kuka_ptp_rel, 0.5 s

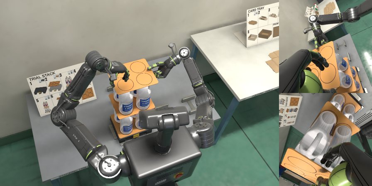R joints 57 36 -20 75 105 -101 123, 537 -175 542, -1 99 12, -3 12 -99, 29, tips 15 24 124, 24 69 126, 7 68 125, -10 40 63, -22 40 58. L joints 95 24 -44 93 99 -100 2, 417 42 674, -1 0 -100, -28 96 0, 52, tips 15 -13 124, 23 -80 125, 6 -80 125, -10 -40 66, -21 -40 59. Torso joints 472. Base. Camera -391 310 1684, 56 -26 -79, -38 -92 4

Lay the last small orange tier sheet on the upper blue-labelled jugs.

R: PTP_REL {A1 3.10, A2 6.78, A3 -1.58, A4 -8.24, A5 4.55, A6 -4.19, A7 -7.30}
R: GRIP(32.5)
R: SET_thumb({thumb_x 0.0, thumb_y -4.8, thumb_z 0.0})
R: SET_index({index_x 0.0, index_y 6.3, index_z 0.2})
R: SET_middle({middle_x 0.0, middle_y 6.0, middle_z 0.0})
R: SET_ring({ring_x 0.0, ring_y -0.1, ring_z 2.4})
R: SET_little({little_x 0.0, little_y -0.2, little_z 1.0})
L: PTP_REL {A1 -0.14, A2 0.08, A3 -0.01, A4 0.17, A5 -0.04, A6 0.07, A7 0.01}
L: GRIP(52.3)
SET_torso({t1 1.0})
